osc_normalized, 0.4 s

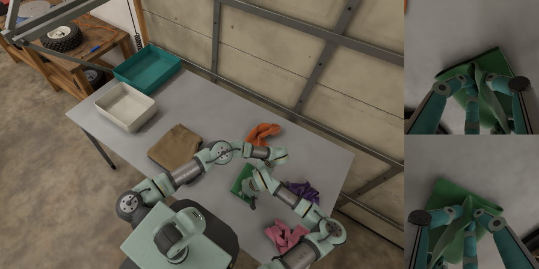R 439 -42 863, 1 23 -97, -5 97 23, 6, tips 0 -23 145, 3 -2 147, -6 0 147. L 575 -42 864, -1 23 -97, 4 -97 -23, 3, tips 0 20 146, 4 -1 146, -5 -1 147. Base. Camera 1 -114 1959, 45 33 -83, 59 -81 0

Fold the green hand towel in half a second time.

[0.000, 0.000, 0.000, 0.000, 0.000, 0.000, 0.48, 0.000, -0.042, 0.021, 0.189, 0.110, 0.030, -0.166, 0.098, 0.034, 0.000, 0.000, 0.000, 0.000, 0.000, 0.000, 0.46, 0.000, 0.078, 0.020, 0.161, -0.096, 0.034, -0.185, -0.107, 0.029, 0.000, 0.000, 0.000]
